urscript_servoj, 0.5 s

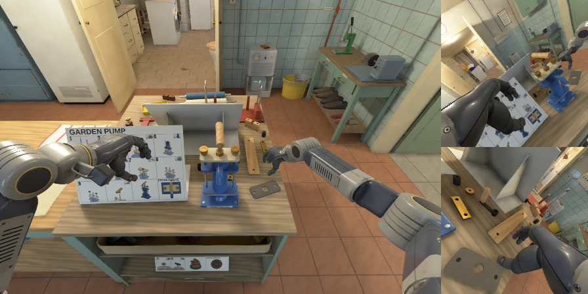R joints 32 65 -86 49 68 -39 2, 678 -213 73, 0 0 -100, 95 30 0, 51, tips 37 25 124, 25 94 125, 7 89 128, -10 39 72, -21 38 62. L joints 66 51 -55 126 56 -83 18, 459 205 333, 25 -18 -95, -92 26 -29, 46, tips 15 -16 124, 24 -77 126, 6 -77 125, -10 -40 66, -21 -39 59. Torso joints 670. Base. Head 0 43. Camera 117 0 717, 73 0 -68, 0 -100 0
servoj([0.5671, 1.1370, -1.5048, 0.8601, 1.1802, -0.6893, 0.0277]) # right
rq_move(119) # right
set_thumb([0.037, 0.025, 0.124]) # right
set_index([0.025, 0.094, 0.125]) # right
set_middle([0.007, 0.089, 0.128]) # right
set_ring([-0.010, 0.039, 0.072]) # right
set_little([-0.021, 0.038, 0.062]) # right
servoj([1.1581, 0.8887, -0.9656, 2.1934, 0.9734, -1.4515, 0.3074]) # left
rq_move(132) # left
set_thumb([0.015, -0.016, 0.124]) # left
set_index([0.024, -0.077, 0.126]) # left
set_middle([0.006, -0.077, 0.125]) # left
set_ring([-0.010, -0.040, 0.066]) # left
set_little([-0.021, -0.039, 0.059]) # left
set_torso([0.670])
set_base([0.000, 0.000, 0.0000])
set_head([0.0010, 0.7496])

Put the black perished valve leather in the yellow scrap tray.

servoj([0.5673, 1.1379, -1.5046, 0.8608, 1.1805, -0.6902, 0.0276]) # right
rq_move(185) # right
set_thumb([0.058, 0.102, 0.074]) # right
set_index([0.025, 0.138, 0.103]) # right
set_middle([0.004, 0.149, 0.106]) # right
set_ring([-0.017, 0.141, 0.101]) # right
set_little([-0.038, 0.115, 0.093]) # right
set_ring([-0.010, -0.040, 0.065]) # left
set_little([-0.021, -0.040, 0.059]) # left
set_base([0.000, 0.000, 0.0001])
